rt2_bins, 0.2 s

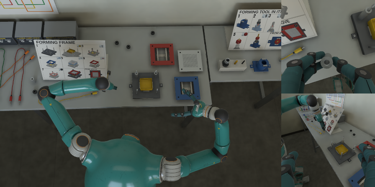R 397 -217 320, 23 86 -45, 97 -23 4, 126, tips 0 -75 146, 12 74 147, -12 74 147. L 466 204 131, 30 -2 -95, -8 -100 0, 12, tips 0 15 145, 12 -15 146, -12 -13 146. Base. Camera -107 -57 1784, 33 4 -94, 22 -97 4

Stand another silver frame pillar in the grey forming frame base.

0 128 128 128 128 128 128 0 128 128 128 128 128 128 128 128 128 133 93 134 128 128 110 254 128 128 128 128 128 128 128 128 128 128 128 128
